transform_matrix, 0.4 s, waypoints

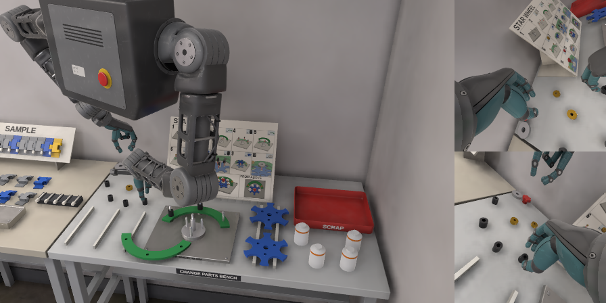R 148 150 33, 0 1 -100, 78 63 0, 31, tips 15 24 124, 24 70 126, 6 70 125, -10 40 66. L 221 320 141, 0 0 -100, -94 34 0, 25, tips 15 -27 124, 24 -67 126, 7 -67 125, -10 -40 66. Base. Camera -622 -822 860, 70 53 -48, 60 -80 0
right matrix: -0.627 0.779 0.001 0.148 0.779 0.627 0.005 0.150 0.003 0.004 -1.000 0.033; gripper: 0.031; thumb: 0.015 0.024 0.124; index: 0.024 0.070 0.126; middle: 0.006 0.070 0.125; ring: -0.010 0.040 0.066
left matrix: -0.341 -0.940 -0.005 0.221 -0.940 0.341 -0.003 0.320 0.005 0.003 -1.000 0.141; gripper: 0.025; thumb: 0.015 -0.027 0.124; index: 0.024 -0.067 0.126; middle: 0.007 -0.067 0.125; ring: -0.010 -0.040 0.066
base: 0.000 0.000 0.000

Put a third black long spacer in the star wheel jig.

right matrix: -0.627 0.779 0.001 0.149 0.779 0.627 0.004 0.151 0.003 0.003 -1.000 0.008; gripper: 0.016; thumb: 0.015 0.031 0.124; index: 0.023 0.060 0.126; middle: 0.006 0.062 0.126
left middle: 0.007 -0.068 0.125; ring: -0.010 -0.040 0.065
